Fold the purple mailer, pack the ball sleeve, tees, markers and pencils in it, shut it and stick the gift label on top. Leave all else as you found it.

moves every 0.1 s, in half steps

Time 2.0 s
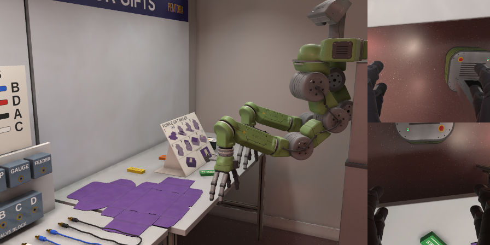C511 R576636670500600500447500415126t518426647i518574647m482574647r482426647e652588675 L538636577500600500553500585126t518574647i518426647m482426647r482574647e610594591

R502498501 L502498501
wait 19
L501500504501500502500
L498502514505502504500
L493504523507504504500
L489504530511504505500
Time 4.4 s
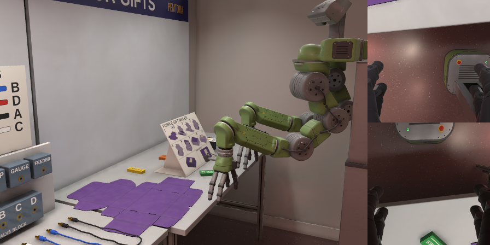C511 R576636670500600500447500415126t518426647i518574647m482574647r482426647e652588675 L537637579498600503555499584126t518574647i518426647m482426647r482574647e611595592

L485506537514506508500
L482508547516508511500e506504502
L479506556519508514500e508502502
L477504564521508514500e508504502
L475504570525508516500e506504502
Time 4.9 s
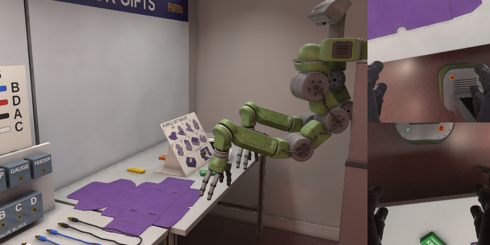C511 R576636670500600500447500415126t518426647i518574647m482574647r482426647e652588675 L529639595488597520561491579126t518574647i518426647m482426647r482574647e611596592

L471502577526510518500e508506502
L469498583529510521500e510506503
L468494587531510524500e512506503
L467488590532508526500e512508503
L466482592533506529500e512510501
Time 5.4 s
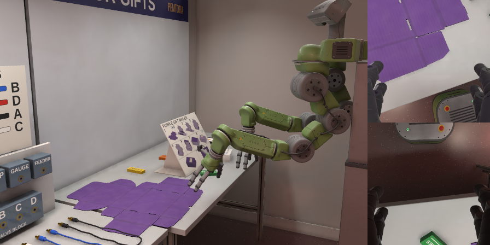C511 R576636670500600500447500415126t518426647i518574647m482574647r482426647e652588675 L519638618472585545570485570126t518574647i518426647m482426647r482574647e613597593

L465476590535506531500e512512501
L464470587534504533500
L464466585533500535500e514510502
L465462577533496537500e516508501
L467460569531494536500
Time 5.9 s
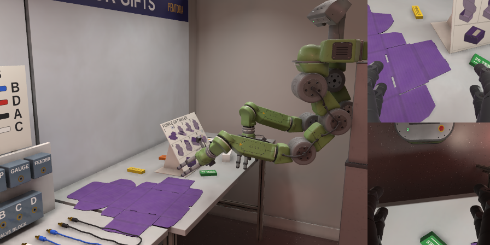C511 R576636670500600500447500415126t518426647i518574647m482574647r482426647e652589675 L508629641451557566575488566126t518574647i518426647m482426647r482574647e615600593

L468456559531490536500e515510498
Re500496500 L467454549530486538500e517510499
L468458537527482537500
L472462523523476534500e516512496
L474466509522472532500e518506495
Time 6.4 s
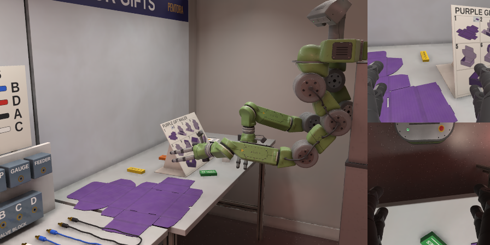C511 R576636670500600500447500415126t518426647i518574647m482574647r482426647e652588675 L499618651430526567568495573126t518574647i518426647m482426647r482574647e619603593

Re500498500 L478474496521468529500e516510494
L480482482517464526500
L486490469512460522500
L492502458508456517500
L502498501500500500500
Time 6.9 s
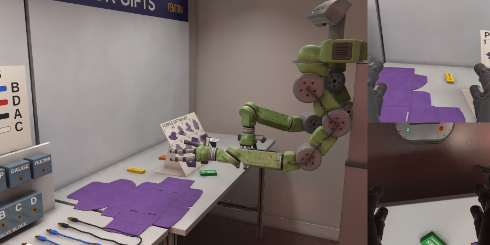C511 R576636670500600500447500415126t518426647i518574647m482574647r482426647e652588675 L494615644409502541541497591126t518574647i518426647m482426647r482574647e623605592

hold
hold
hold
hold
R503498503500496500500 L502498501498502499500i500501500m500501500r500499500
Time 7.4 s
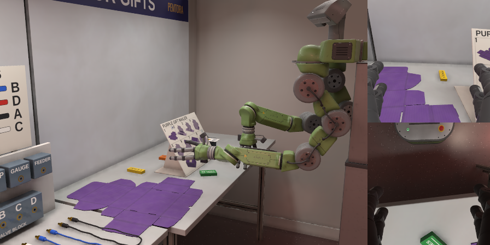C511 R576636670500600500447500415126t518426647i518574647m482574647r482426647e652588675 L494614647413504549548497587126t518574647i518426647m482426647r482574647e622605592

R501494519504476501500t500506500i500494500m500494500r500506500e497506503 L492498512491516489500t500494500i500506500m500506500r500494500e498496501
R497490539508452502500t500512500i500489500m500489500r500511500 L482498524482528478500t500488500i500512500m500512500r500488500
R492486554510434503500t500511500i500489500m500489500r500511500e496504507 L474500532470536468500t500488500i500511500m500511500r500489500
R492484562510424501500t500509499i500489499m500489499r500511499 L477500537460538465500t500491500i500511500m500511500r500489500
R493484565513420500500t500506500i500489500m500489500r500511500 L485500537452528465500t500494500i500511500m500511500r500489500
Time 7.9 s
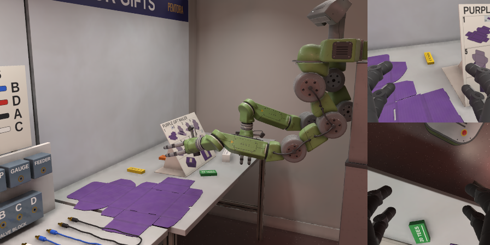C511 R574633681497600505489505401106t518439647i518561647m482561647r482439647e651588677 L489615654430532564568501573106t518561647i518439647m482439647r482561647e608598596

R496484563515420500500t500505500i500489500m500489500r500511500e500508508 L497502537446516465500t500495500i500511500m500511500r500489500e426434530
R496482563515420500500t500506500i500488500m500488500r500512500e497516510 L516500530443500466500t500495500i500511500m500511500r500489500e448448535
R495482565515420500500t500507500i500489498m500489498r500511498e499506510 L536502521445486467500t500493500i500511498m500511498r500489498e466468538
R495482565515420498500t500508500i500489494m500489494r500511494e499500510 L558502507454472464500t500492500i500511494m500511494r500489494e480480538
R493484565518420497500t500508500i500488488m500488488r500512488e499500510 L575502495467464457500t500492500i500512489m500512489r500488489e487486531
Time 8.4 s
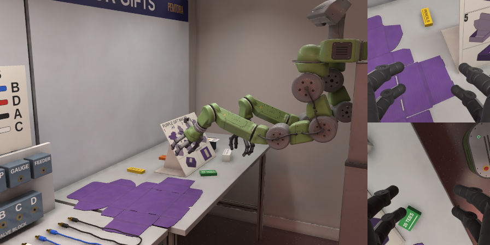C511 R571629701490598514565517426075t518450647i518541643m482541643r482459643e651589680 L497618660449579533565510575075t518550647i518459643m482459643r482541643e596587604

R494484563518420497500t500508498i500487486m500487486r500513486e497502512 L579502486482466455500t500492498i500513486m500513486r500488486e489488522
R494482563518422497500t500509494i500489489m500489489r500511489e499500512 L572502482492474458500t500491494i500511489m500511489r500489489e492490512
R493482565520422496500t500509491i500497495m500497495r500503495e499498512 L546504486498484472500t500491491i500503494m500503494r500497494e494494507
R494484563520422496500t500510488i500497498m500497498r500503498e496502513 L518502495t500491488i500502498m500502498r500497498e494496505
R494484563520422496500t500511489e496500513 Lt500489489i500501500m500501500e495498503
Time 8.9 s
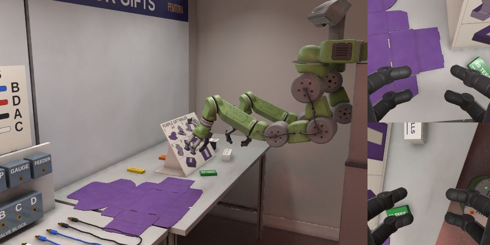C511 R569625716482596519596521484050t518464638i518530631m482530631r482470631e650589683 L510618657464591522553500585051t518537638i518470631m482470631r482530631e595586606

R493484565523422494500t500508498i500495499m500495499r500505499e497496516 Lt500491497i500504499m500504499r500496499
R493482565523422494500t500504504i500488496m500488496r500512496e497494516 Lt500495504i500513496m500513496r500488496
R494482563523422494500t500496503i500500501m500500501r500500501e496500520 Lt500505503i500501500m500501500r500499500
R496484563525422495500t500500495i500503501m500503501r500497501e494502521 Lt500501496r500502501
R496484563525424495500t500501494e494498519 Lt500499494i500494502m500494502
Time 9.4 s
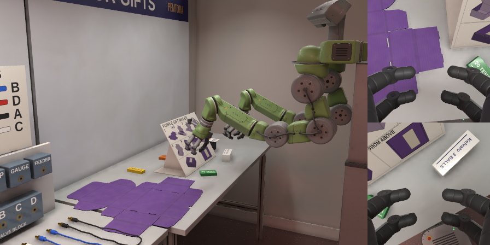C511 R566621735471593522579510561041t518469633i518526630m482526630r482474630e649588688 L510619657465591522553500585041t518531633i518474630m482474630r482526630e595586607

R495486559525432495500t500503496e492492519 L502498501t500496496
R496486549520442496500t500500499i500497499m500497499r500503499e493492517 Lt500500499i500503499m500503499r500497499
R498492527511466497500t500501500i500501500m500501500r500499500 Lt500499499i500499500m500499500r500501500
Ri500501500m500501500r500499500 Li500499500m500499500r500501500
R502498499502498501500
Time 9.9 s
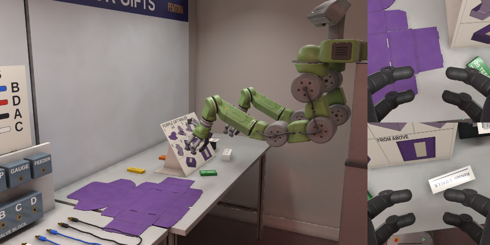C511 R564619744466592521553500585040t518472631i518527630m482527630r482473630e647586692 L510619657465591522553500585040t518529630i518473630m482473630r482527630e595586607

R502498499 Lt500499500
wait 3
R502498499 L502498499
hold
L504498499
hold
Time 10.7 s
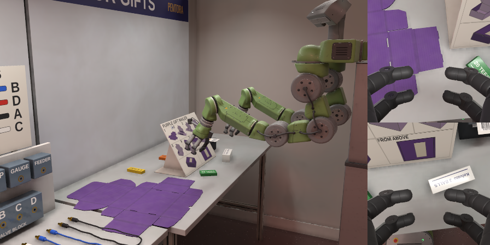C511 R565619744466591522553500585040t518472631i518528630m482528630r482472630e648587691 L510618657465591522553500585040t518528630i518472630m482472630r482528630e595586606

hold
hold
B501502501
B503509503
B506519505
B509529508
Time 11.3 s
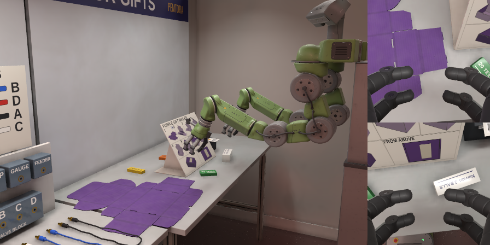C511 R560619740465591521552501585040t518472631i518528630m482528630r482472630e644587689 L506618653464591521552501585040t518528630i518472630m482472630r482528630e593586603

B512538511
B514546514
L497500495 B516553516
B518559517
B519562518
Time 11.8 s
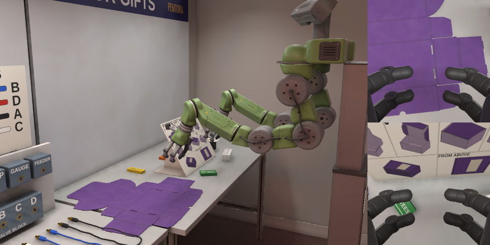C511 R535619718464591519548500588040t518472631i518528630m482528630r482472630e621586670 L486619628464591520548500588040t518528630i518472630m482472630r482528630e574586582

B520565519
R501498496 B520565519
B520565519
B518561518
B517558517
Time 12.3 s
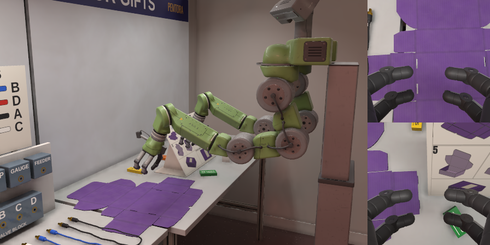C511 R499619682463592517541500591040t518472631i518528630m482528630r482472630e592587644 L457619588463591517541500591040t518528630i518472630m482472630r482528630e551586553

B516552515
B514545513
B512537511
B509527508
B506517505
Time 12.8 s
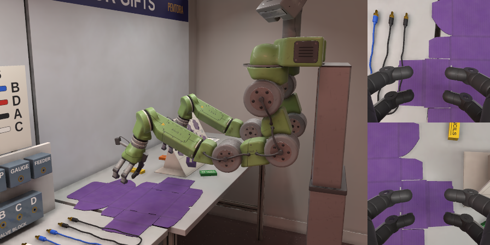C511 R481619661463592516538499593040t518472631i518528630m482528630r482472630e573587625 L442619566462591516537499593040t518528630i518472630m482472630r482528630e536586532

B502508503
hold
hold
hold
hold
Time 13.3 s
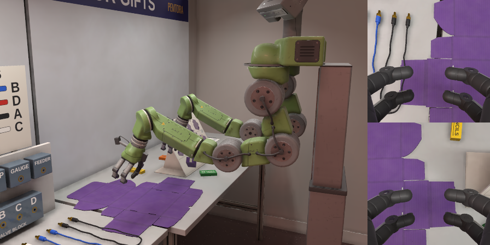C511 R481618660462591515537500593040t518472631i518528630m482528630r482472630e572587623 L442618565462591515537500593040t518528630i518472630m482472630r482528630e535586530

hold
hold
hold
hold
hold
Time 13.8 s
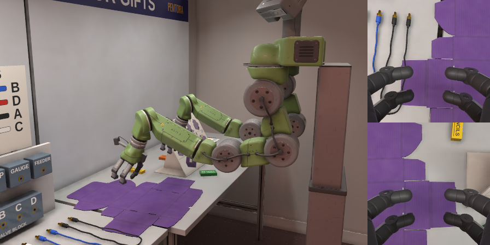C511 R480619660462591515537500593040t518472631i518528630m482528630r482472630e572587623 L442619565462591515537500593040t518528630i518472630m482472630r482528630e535586530

hold
hold
hold
hold
R477522506490514497500 L480522511505486491500
R452548515479530492500 L456548522508470479500
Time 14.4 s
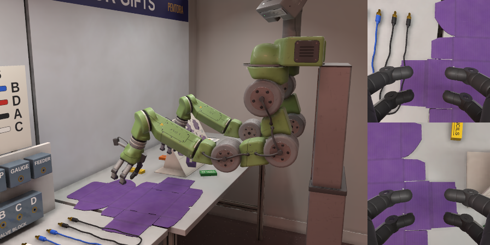C511 R479620660464592514541502591040t518472631i518528630m482528630r482472630e569586624 L441620565463592515534498594040t518528630i518472630m482472630r482528630e533585531

R429568523472540488500 L434568533510460472500
R419576526468546488500 L425576536513454469500
R422574525470546489500 L427574537513454469500
R431568523472544490500 L434568533512456472500
R447566518477536493500 L449564525511462478500
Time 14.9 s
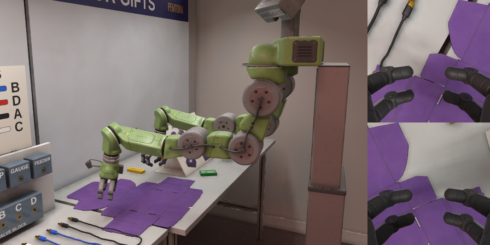C511 R459640666479598500573516566040t518472631i518528630m482528630r482472630e544580636 L422640574485598515493484598040t518528630i518472630m482472630r482528630e506576540

R461568513482528497500 L463566518509470484500
R479564506490518499500 L481562509507484492500
R493554502 L495556503502494499500
R502534499e493504502 L502536499e495530503
R504512499e497502503 Le502522501
